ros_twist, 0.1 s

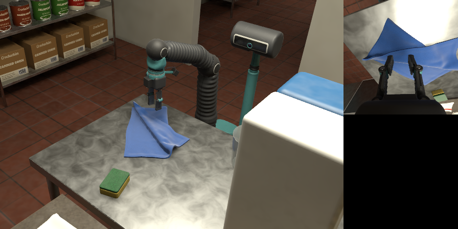R 429 -20 979, 3 0 -100, 22 98 0, 37. Camera 1377 789 1769, -66 -50 -56, -63 78 4

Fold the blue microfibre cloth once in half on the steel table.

twist: {linear: {x: 0.018, y: 0.092, z: -0.010}, angular: {x: -0.04, y: -0.01, z: 0.70}}
gripper: {position: 0.037}
